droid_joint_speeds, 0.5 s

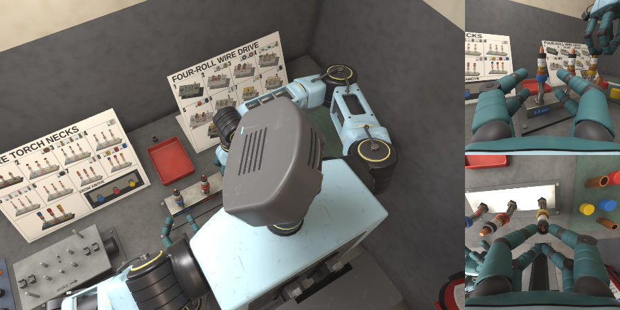R joints 76 32 -85 124 -102 94 5, 335 -52 184, 0 0 -100, -8 -100 0, 14, tips 18 -14 131, 19 16 130, -19 4 131, -19 -7 131. L joints 29 55 -121 111 -101 -92 -140, 290 151 120, 90 -38 22, -39 -92 0, 42, tips 19 29 131, 19 -30 132, -19 -29 131, -19 29 131. Torso joints 784. Base. Camera -88 165 1079, 45 -23 -86, -49 -87 -2

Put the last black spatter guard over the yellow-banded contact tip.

[-0.02, 0.00, -0.02, -0.01, -0.03, -0.02, -0.01, 1.00, 0.000, 0.000, 0.000, 0.000, 0.000, 0.000, 0.000, 0.000, 0.000, 0.000, 0.000, 0.000, 0.00, 0.00, 0.00, 0.00, 0.00, 0.00, 0.00, 0.62, 0.000, 0.000, 0.000, 0.000, 0.000, 0.000, 0.000, 0.000, 0.000, 0.000, 0.000, 0.000, 0.000, 0.000, 0.000, 0.000]
